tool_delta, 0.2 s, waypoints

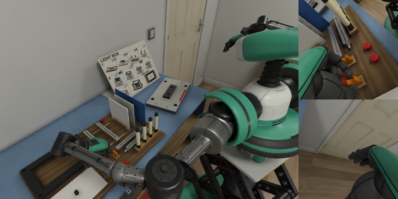R 516 422 1027, 0 100 0, -48 0 88, 96, tips 15 -12 123, 21 106 124, 4 106 125, -13 107 122, -28 104 102. L -192 626 411, 0 100 0, -65 0 -76, 9, tips 16 -29 123, 16 -63 124, 6 -44 73, -10 -40 65, -21 -39 59. Base. Camera 1554, 0 60 80, 100 1 0

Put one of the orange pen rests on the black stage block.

R500500500 L501501505500500500505t500504501i499495501m500500501r500500501l500500501 B500500500
